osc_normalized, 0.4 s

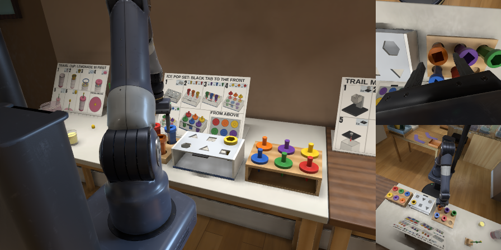R 469 191 134, 0 0 -100, -34 94 0, 66. Base. Camera -326 -326 596, 81 39 -43, 41 -91 -6

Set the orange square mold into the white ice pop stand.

[0.007, -0.009, -0.135, 0.000, 0.000, 0.000, -0.21, 0.000, 0.000, 0.000]
